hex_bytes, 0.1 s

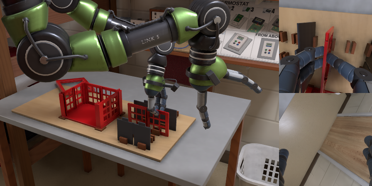R 219 348 687, 59 80 13, 78 -60 17, 126, tips 0 -75 146, 12 74 147, -12 74 147. L 58 515 980, 10 98 18, -49 20 -84, 0, tips 0 8 145, 12 -8 147, -12 -8 147. Base. Camera 626, -1 41 91, 100 1 0

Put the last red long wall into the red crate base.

8008008008008008000008008008008008008008008008008027F87D0800800800FFB800800800800800800800800800800800800
